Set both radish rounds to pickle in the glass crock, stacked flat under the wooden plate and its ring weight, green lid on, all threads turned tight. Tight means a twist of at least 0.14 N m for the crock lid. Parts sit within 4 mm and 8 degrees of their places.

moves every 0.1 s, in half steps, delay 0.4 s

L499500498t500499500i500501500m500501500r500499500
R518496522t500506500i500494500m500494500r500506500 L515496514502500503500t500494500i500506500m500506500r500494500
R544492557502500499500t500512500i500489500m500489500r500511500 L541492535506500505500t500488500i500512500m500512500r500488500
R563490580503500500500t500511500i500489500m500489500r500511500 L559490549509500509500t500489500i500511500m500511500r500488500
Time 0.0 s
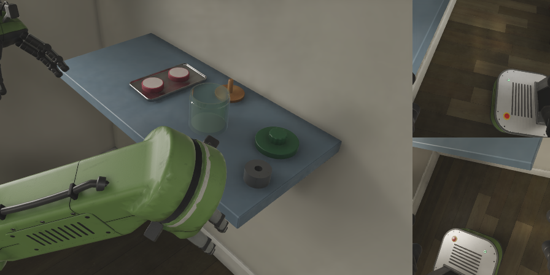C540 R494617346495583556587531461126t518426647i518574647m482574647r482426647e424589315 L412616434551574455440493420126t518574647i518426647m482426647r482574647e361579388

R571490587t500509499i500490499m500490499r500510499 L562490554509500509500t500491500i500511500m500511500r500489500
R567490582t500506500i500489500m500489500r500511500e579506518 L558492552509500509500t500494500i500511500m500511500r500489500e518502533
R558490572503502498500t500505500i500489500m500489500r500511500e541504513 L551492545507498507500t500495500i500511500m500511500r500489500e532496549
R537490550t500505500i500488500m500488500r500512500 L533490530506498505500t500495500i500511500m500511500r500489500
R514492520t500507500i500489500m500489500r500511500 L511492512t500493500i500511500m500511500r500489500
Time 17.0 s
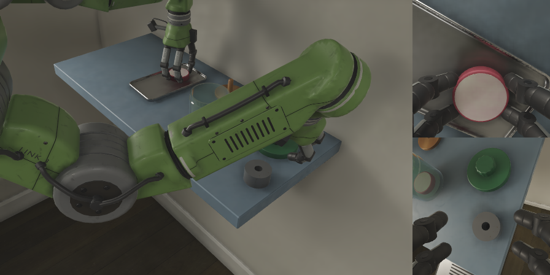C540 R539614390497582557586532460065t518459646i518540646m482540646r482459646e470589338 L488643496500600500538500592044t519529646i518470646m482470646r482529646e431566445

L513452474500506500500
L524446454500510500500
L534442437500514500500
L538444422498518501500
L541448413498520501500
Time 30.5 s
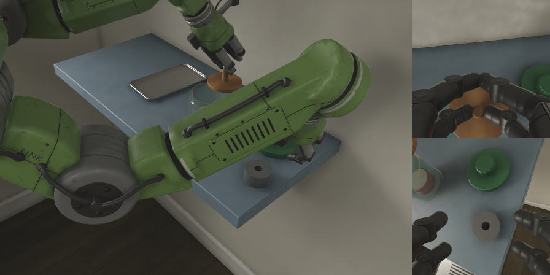C540 R539614390497582557586532460065t518459646i518540646m482540646r482459646e471590338 L520609449547582533557500418000t519503646i518493646m482485646r482510646e416569411

L467498481506500488500
L471500483506500488500
L478502486506500491500
L483502490505498494500
L484500491504500495500
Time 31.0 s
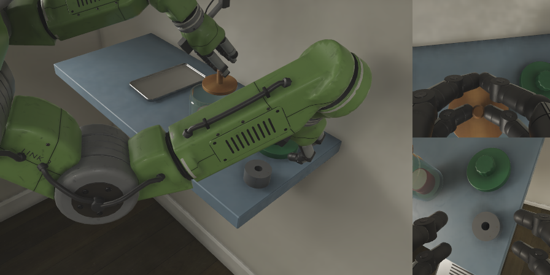C540 R539614390496582557586532460065t518459646i518540646m482540646r482459646e471590338 L515609446552578535557500418000t519503646i518493646m482485646r482510646e410572409

L487500492502500496500
L488500494502500496500
hold
hold
hold
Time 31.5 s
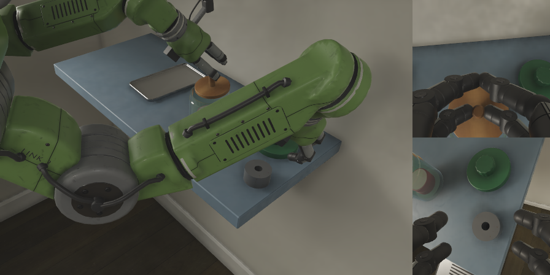C540 R539614390496582557586532460065t518459646i518540646m482540646r482459646e471590338 L511609443557572539557499418000t519503646i518493646m482485646r482510646e400575406

hold
L500504500
L499510498
L498512497
L496512498
L493510497
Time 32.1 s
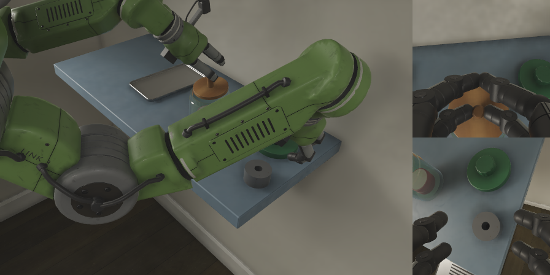C540 R539614390497582557586532460065t518459646i518540646m482540646r482459646e471590338 L510609442558571539557499418000t519503646i518493646m482485646r482510646e398576406

L493510497498500501500
L493512497
L496512501
L501518502498500504500
L505522504494500509500
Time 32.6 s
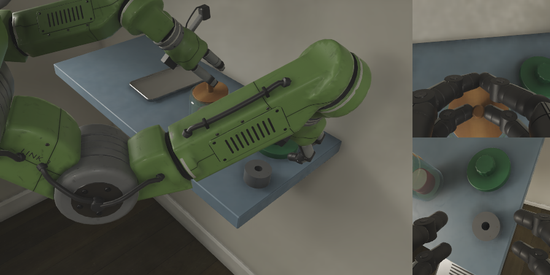C540 R539614390497582557586532460065t518459646i518540646m482540646r482459646e471590338 L510612442558571539557499418000t519503646i518493646m482485646r482510646e398577406

L507526507491500511500
L507528507489500512500
L505526504492500513500
L501522502492500510500
L500516500495500506500
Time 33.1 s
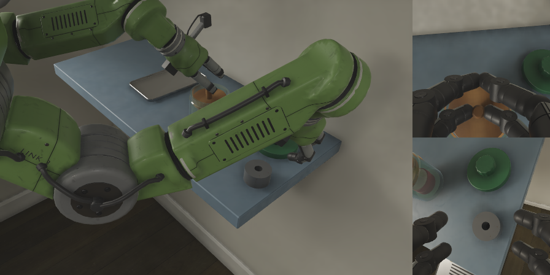C540 R539614390497582557586532460065t518459646i518540646m482540646r482459646e471590338 L510617442555574538557499418000t519503646i518493646m482485646r482510646e400577406

L498514501
hold
hold
hold
hold
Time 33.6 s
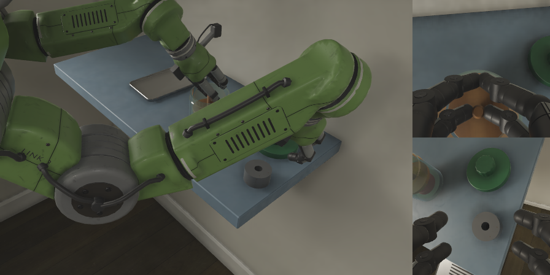C540 R539614390497582557586532460065t518459646i518540646m482540646r482459646e471590338 L512624443547582532557499418000t519503646i518493646m482485646r482510646e406576408

Lt500493496i500512494m500514495r500488495
Lt500505499i500500498m500505499r500499499
Lt500513500i500491500m500499500r500506500
Li500490501m500498501r500507501
Lt500508501r500507501
Lm500498501r500507502
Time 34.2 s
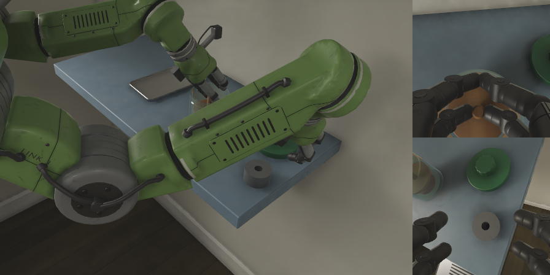C540 R539614390497582557586532460065t518459646i518540646m482540646r482459646e471590338 L512625443547582532557499418000t519504646i518493646m482485646r482510646e407576408

Lr500508501
L498498497
L498486497m500497500r500509502
L498470497500500500500r500509502
L499458498m500499500r500507502
L499456498m500501500r500499500
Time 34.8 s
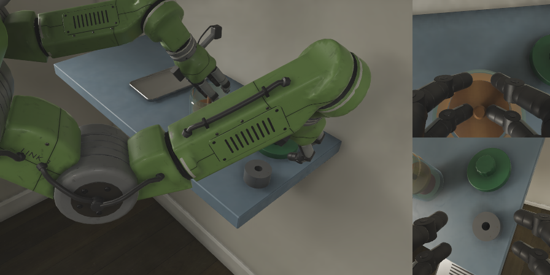C540 R539614390497582557586532460065t518459646i518540646m482540646r482459646e471590338 L512625444547582532557499418017t519517646i518483647m482484647r482513646e407576408

L497472500r500496499
Lr500495499
hold
hold
R493504505492498499500 L489484512498496501500t500503500i500497500m500497500r500502500
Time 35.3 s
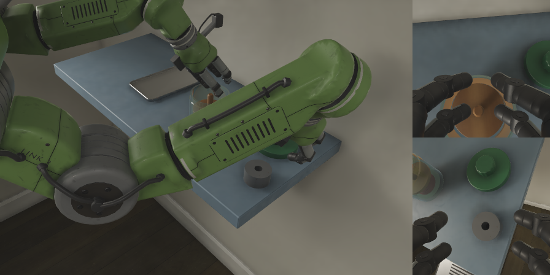C540 R539614390497582557586532460065t518459646i518540646m482540646r482459646e471590338 L512618443547582532557499418018t519517647i518483647m482482647r482522648e407574408

R491508509481498497500 L477472530498492501500t500509500i500491500m500492500r500508500
R489514515469496495500 L461474552497488500500t500514500i500486500m500486500r500513500e490504510
R485518518462496495500 L444484571496484501500t500516500i500483500m500483500r500517500e482512513
R483524521458496495500 L429488584496478501500t500515500i500484500m500483500r500517500
R484526523456494497500 L421492587496476501500i500489500e475510510
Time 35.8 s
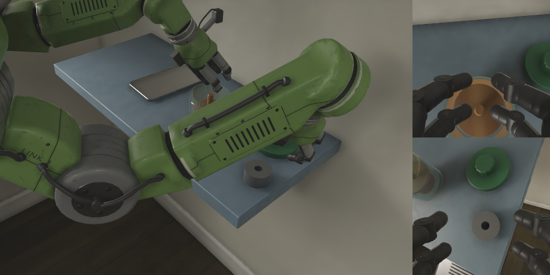C540 R539614390496583556586531459065t518459646i518541646m482541646r482459646e471590338 L511615444546583532558499419019t519518647i518483647m482483647r482518647e407573408

R485530520459494497500 L417496580496474501500e474510508
R487530516463494496500 L420498571496476501500e476506504
R488532511471496496500 L430498556497480502500
R490532507479498498500 L442498543498484501500
R495520503 L466498524501490502500
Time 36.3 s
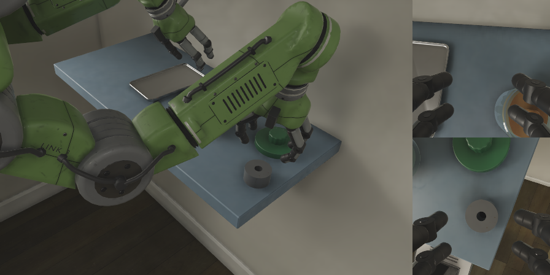C540 R536621394498597524589513456065t518459646i518541646m482541646r482459646e474588345 L496611463541584535570496429061t519539647i518462647m482461647r482539647e401575411

R497506500497498500500
hold
hold
hold
hold
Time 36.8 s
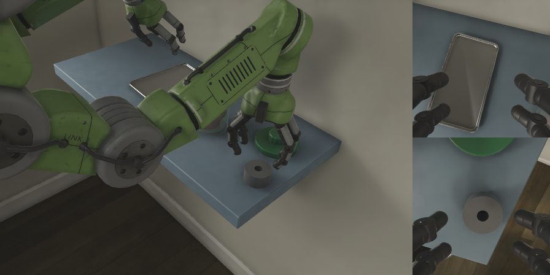C540 R533629397499600500590500457065t518459646i518541646m482541646r482459646e475588351 L480611477535585539581494441065t519540647i518459647m482459647r482541647e395576411

R497498500 L499500498
hold
R497498500
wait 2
R500520500
R503540500
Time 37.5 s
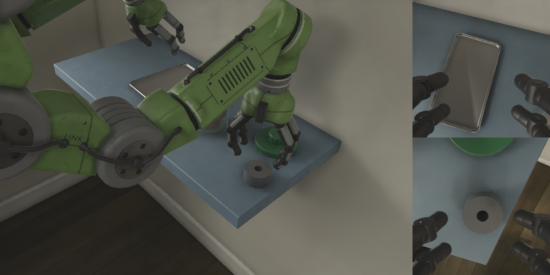C540 R533629397500600500591500458065t518459646i518541646m482541646r482459646e475588351 L480611477534585540581495442065t519540647i518459647m482459647r482541647e396576411

R502546499
R499540498502502499500
R499532498
R499524498
R497514500
hold
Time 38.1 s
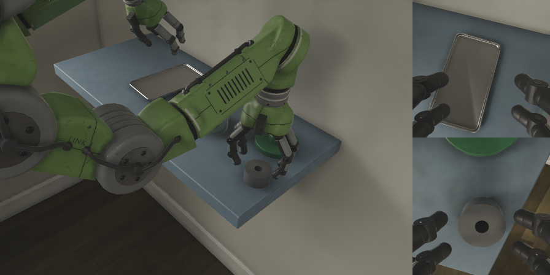C540 R534637397499600500590500457065t518459646i518541646m482541646r482459646e475590351 L480611477534585539581495442065t519540647i518459647m482459647r482541647e396576411

hold
R499498498
Rt500503500i500497500m500497500r500503500
Rt500505500i500495500m500495500r500505500
Rt500505500i500495500m500495500r500505500
Rt500505500i500495500m500495500r500505500
Rt500505500i500495500m500495500r500505500
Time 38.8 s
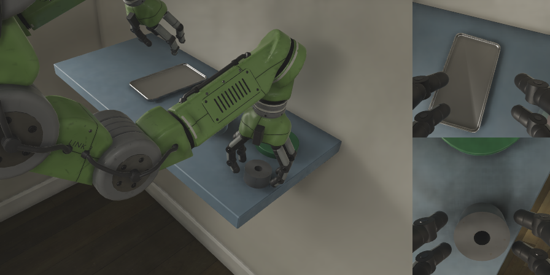C540 R534641397500600500590500457065t518459646i518541646m482541646r482459646e474593350 L480611477534585539581495442065t519540647i518459647m482459647r482541647e396576411

Rt500505500i500495500m500495500r500505500
Rt500505500i500495500m500495500r500505500
Rt500505500i500495500m500495500r500505500
Rt500505500i500495500m500495500r500505500
Rt500505500i500495500m500495500r500505500
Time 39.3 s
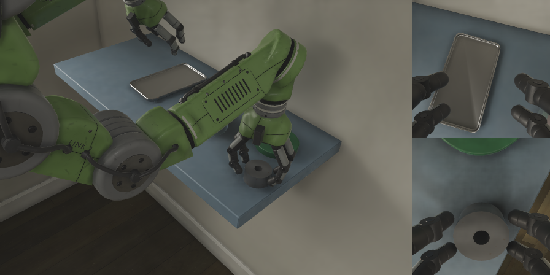C540 R534641397500600500590500457052t518467647i518534647m482534647r482466647e474593350 L480611477534585540581495442065t519540647i518459647m482459647r482541647e396576411

Rt500503499i500496499m500496499r500504499
Rt500510497i500485496m500485496r500514496
Rt500517494i500476492m500476492r500524492
Rt500519493i500473490m500473490r500526490
R497496500t500518494m500474491r500526491
R497484500
R498468501500498500500i500474491
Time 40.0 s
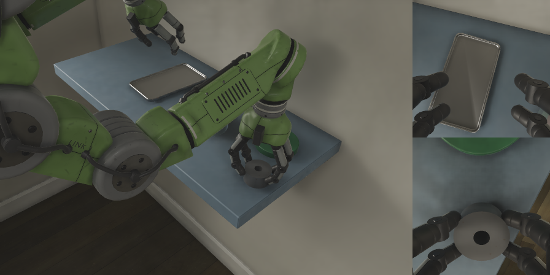C540 R534641397500600500590500457038t519474646i518527646m482527646r482473646e474593350 L480611477534585539581495442065t519540647i518459647m482459647r482541647e396576411

R497458509500496500500
R490452521500494500500
R484444540500490500500
R478440556500486500500
R472438571500482500500
R465442578500478500500
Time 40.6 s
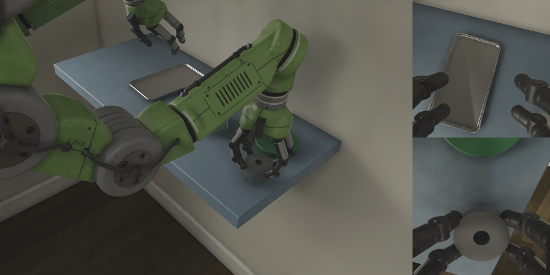C540 R534636398500600500591500458037t519474646i518527646m482527646r482473646e475591351 L480611477534585540581495442065t519540647i518459647m482459647r482541647e396576411

R457448581500476500500
R451452580501476502500
R447458578501478502500
R445466578500478500500
R446476569502480499500
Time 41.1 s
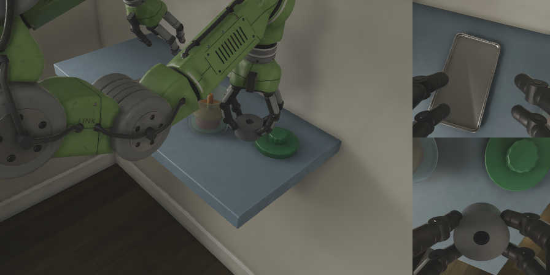C540 R528621414500600500596500472037t519474646i518527646m482527646r482473646e477582360 L480611477534585540581495442065t519540647i518459647m482459647r482541647e396576411

R450488557503484500500
R460502540501488502500e489480520 Le501502502
R474514526500492500500
R488512511502496499500
R496504501503498500500
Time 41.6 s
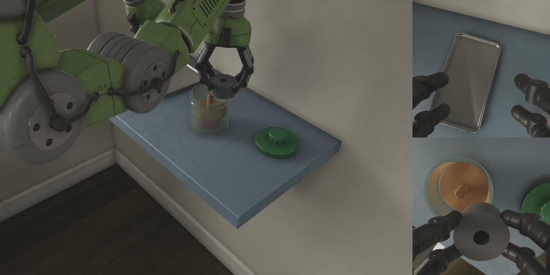C540 R514612435500600500600500492037t519474646i518527646m482527646r482473646e476573372 L480611477534585540581495442065t519540647i518459647m482459647r482541647e396576411

hold
hold
hold
hold
R499498496
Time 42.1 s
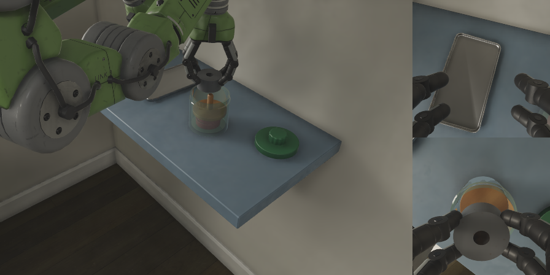C540 R508614442500600500600500499037t519474646i518527646m482527646r482473646e474571375 L480611477534585539581495442065t519540647i518459647m482459647r482541647e396576411

hold
hold
hold
R502506499
R506516501
R504518499
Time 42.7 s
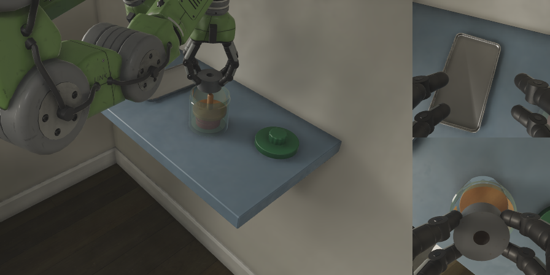C540 R508614442500600500600500499037t519474646i518527646m482527646r482473646e474571375 L480611477534585539581495442065t519540647i518459647m482459647r482541647e396576411

R502516499
R499514498
R499516498
R499516498
R499514498
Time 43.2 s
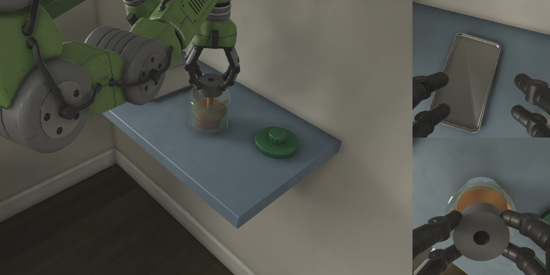C540 R509617442500600500600500499037t519474646i518527646m482527646r482473646e475572375 L480611477534585539581495442065t519540647i518459647m482459647r482541647e396576411

hold
R498500497
hold
hold
Rt500495500i500498499m500499499r500502499
